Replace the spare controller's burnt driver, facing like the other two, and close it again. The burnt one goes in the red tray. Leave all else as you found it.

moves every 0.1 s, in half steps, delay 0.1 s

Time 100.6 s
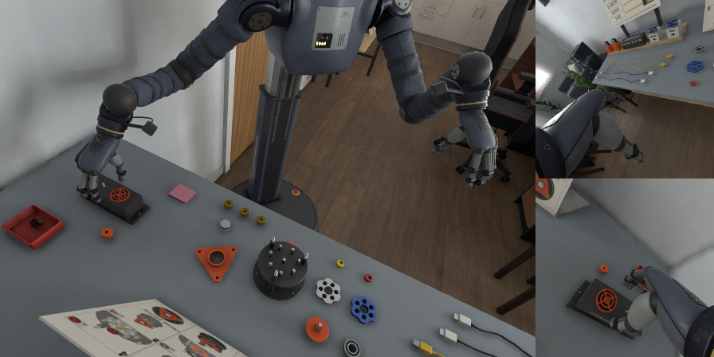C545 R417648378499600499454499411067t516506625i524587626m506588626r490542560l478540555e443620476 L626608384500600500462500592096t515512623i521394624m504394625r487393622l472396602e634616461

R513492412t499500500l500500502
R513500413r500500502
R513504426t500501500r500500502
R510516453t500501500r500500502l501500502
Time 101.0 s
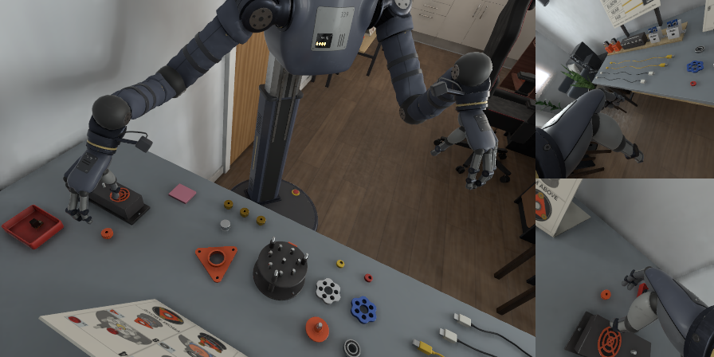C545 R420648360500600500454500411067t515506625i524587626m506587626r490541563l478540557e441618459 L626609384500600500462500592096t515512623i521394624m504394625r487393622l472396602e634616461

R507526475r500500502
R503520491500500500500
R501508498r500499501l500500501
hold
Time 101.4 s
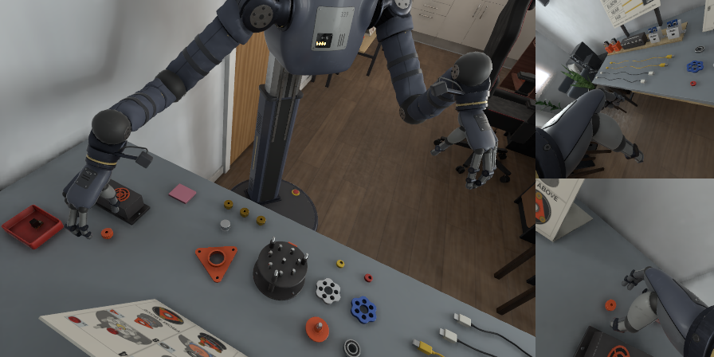C545 R421651356500600500454500411066t515506625i524587626m506587626r490541565l479540559e442618456 L626608384500600500462500592096t515512623i521394624m504394625r487393622l472396602e634616461

Rl500499501
R500500500t500503500i500497500m500496500
R500508500t500511500i500490500m500488500
R502518501t500511500i500489500m500488500
R502526501t500511500i500489500m500489500
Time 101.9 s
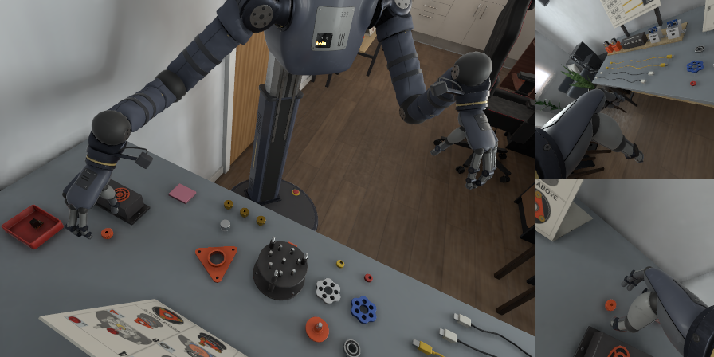C545 R421653356500600500454500411049t515514625i524579626m506578626r490540566l478539560e442619457 L626608384500600500462500592096t515512623i521394624m504394625r487393622l472396602e634616461

R502532501t500504500i500494500
R502534501t500503500i500496500
R502532501t500503500
R502526501t500506499i500495499m500496499
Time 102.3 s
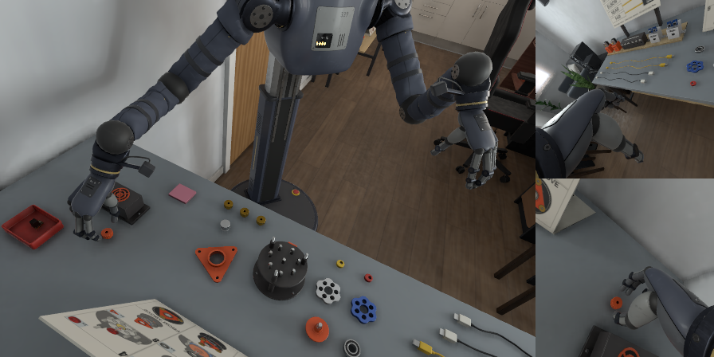C545 R421660356500600500454500411039t515519625i524573626m506572626r490540566l478539560e444621457 L626608384500600500462500592096t515512623i521394624m504394625r487393622l472396602e634616461

R500520500t500502500i500499500m500500499
R500510500
Rt500499500i500502500m500502500
hold
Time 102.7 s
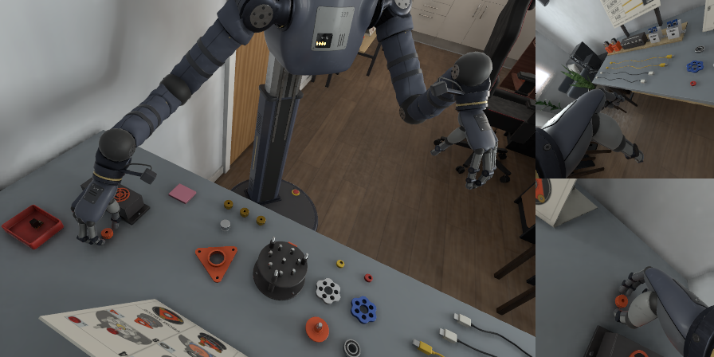C545 R421663356500600500454500411035t515522624i524572625m506572625r490540566l478539560e445621457 L626608384500600500462500592096t515512623i521394624m504394625r487393622l472396602e634616461

hold
Rt500504500i500495500m500497500
Rt500512500i500488500m500489500
Ri500488500m500489500
Rt500505500i500498500m500495500
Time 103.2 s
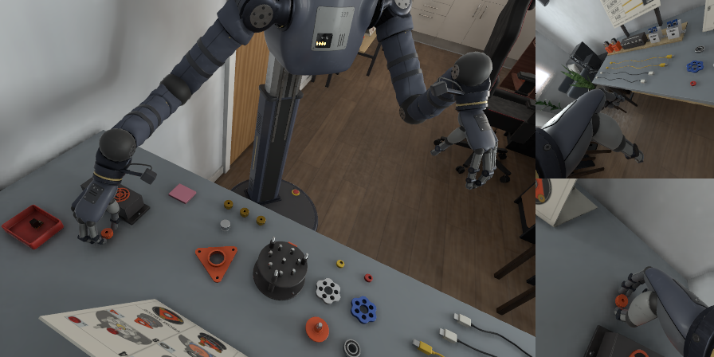C545 R421663356500600500454500411020t515529625i524563626m506564626r490540566l478539560e445621457 L626608384500600500462500592096t515512623i521394624m504394625r487393622l472396602e634616461

Rt501504498i499499499m500500499l500500499
Rt501511496i499496498m500498498r500500497l501501498
R500498500t501513496i499493498m500496498l501501497
R500480500i499493498m500495498r500500497
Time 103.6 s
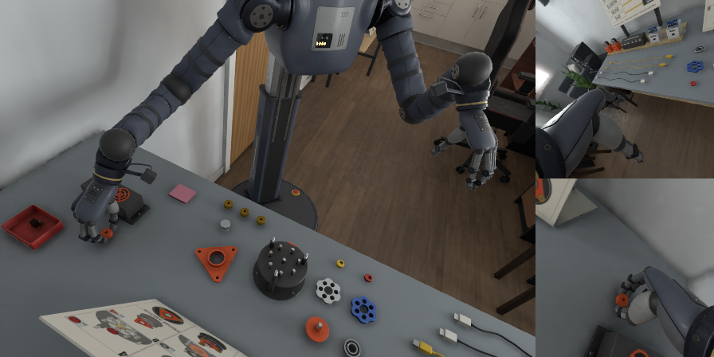C545 R421663356500600500454500411019t515531624i524564625m506565625r490540564l479540558e445621457 L626608384500600500462500592096t515512623i521394624m504394625r487393622l472396602e634616461

R500460500500494500500t501513497i498491498m500493498r500500497l501500498
R500446500500472500500r500500497l500500498
R499442502500448500500t501514496l500500498
R499438504500438500500t501515495i499491497m500493497r500500497l500500498
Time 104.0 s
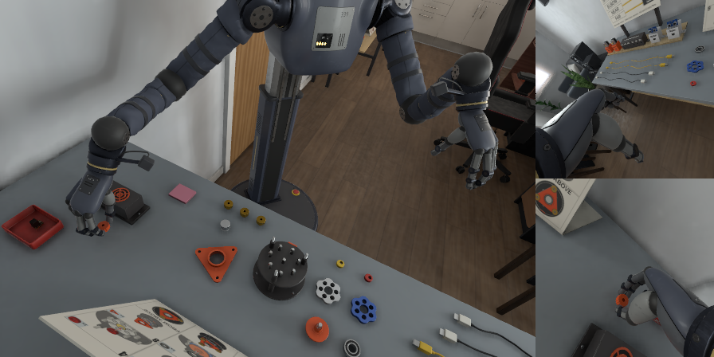C545 R422653356500600500474500404018t515530624i523563626m506564625r490540560l479540555e439615458 L626609384500600500462500592096t515512623i521394624m504394625r487393622l472396602e634616461

R497440508500436500500t502516495l500501498
R492452523500434500500r500501497l500501498
R486468542501434498500l500501498
R482484553501434498500
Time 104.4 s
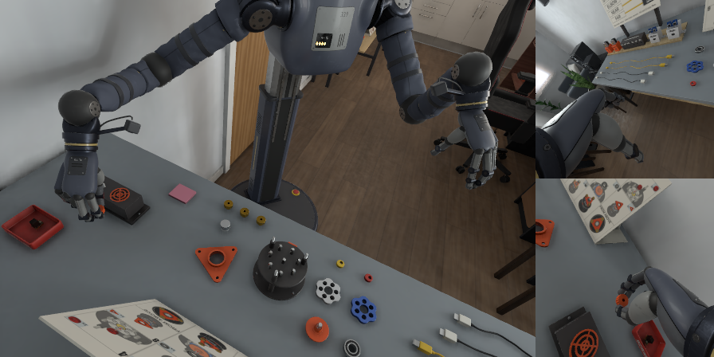C545 R420642361500600500523500403018t515531624i524563625m506564625r490540557l479541552e431606460 L626609384500600500462500592096t515512623i521394624m504394625r487393622l472396602e634616461

R478496558501434498500r499501499l500501499
R477502560501436498500
R480502559501436498500
R481500557500436500500r500502499l500500499
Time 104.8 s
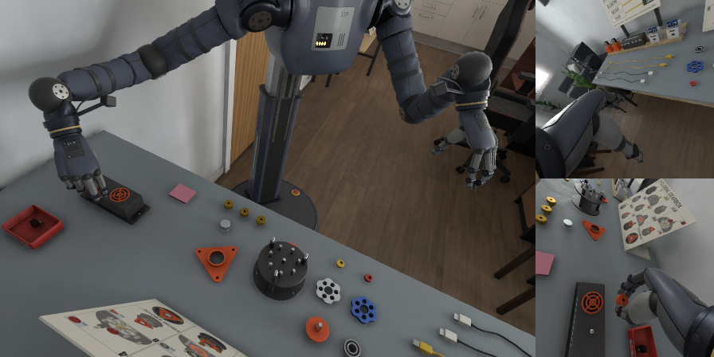C545 R415642374500600499566499425018t515531624i524563625m507564625r490541557l478542552e428602461 L626608384500600500462500592096t515512623i521394624m504394625r487393622l472396602e634616461

R481502557500438500500
R483508549502444501500
R486516540503454499500
R492522525503470499500
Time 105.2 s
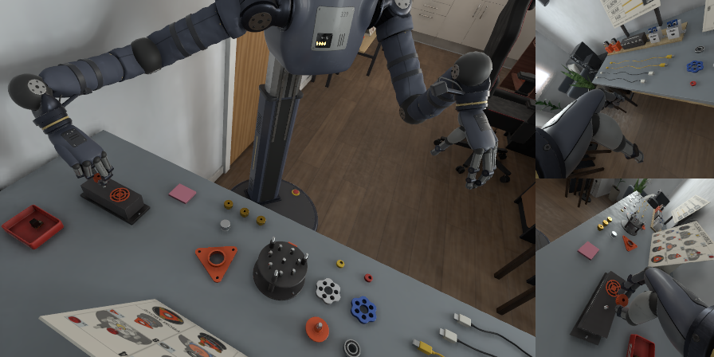C545 R411643384501600499591499459018t515531624i524563625m506564625r490543556l478542551e426598459 L626608384500600500462500592096t515512623i521394624m504394625r487393622l472396602e634616461

R498522512502486501500
R498514506
hold
hold
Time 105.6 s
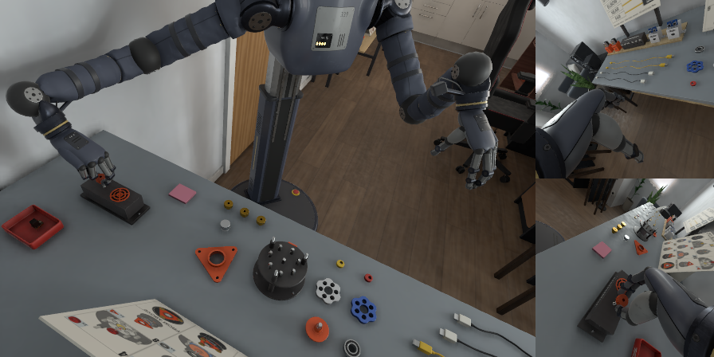C545 R411647386500600500594500465018t515531624i524563625m506564625r490543556l478542551e426598458 L626608384500600500462500592096t515512623i521394624m504394625r487393622l472396602e634616461

hold
R502504501
R502506501
R500508500
R500508500
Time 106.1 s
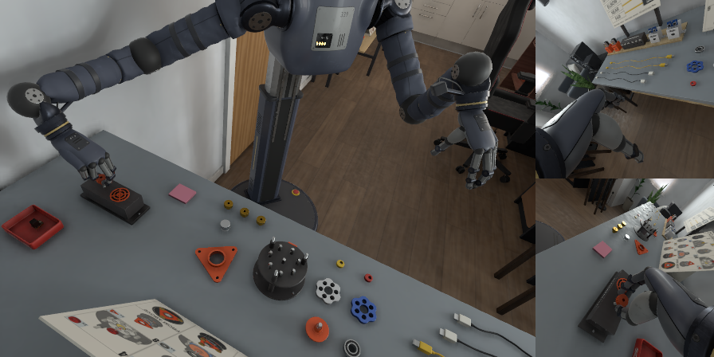C545 R411647386500600500594500465018t515531624i524563625m506564625r490543556l478542551e426598458 L626608384500600500462500592096t515512623i521394624m504394625r487393622l472396602e634616461

R500508500
R500508500
R500510500
R500514500
